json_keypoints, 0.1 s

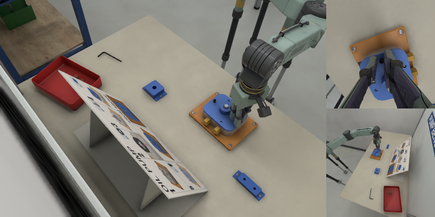R 733 372 73, 0 0 -100, 95 -31 0, 13. Base. Camera 1191 578 766, -36 -45 -82, -78 63 -1
{"arm": {"points": [733.1, 371.9, 193.4, 717.7, 377.4, 73.3, 749.0, 367.0, 73.4]}, "base": [0.0, 0.0, 0.000]}

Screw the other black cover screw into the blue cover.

{"arm": {"points": [733.2, 371.4, 205.4, 717.8, 376.8, 85.3, 749.2, 366.6, 85.4]}}
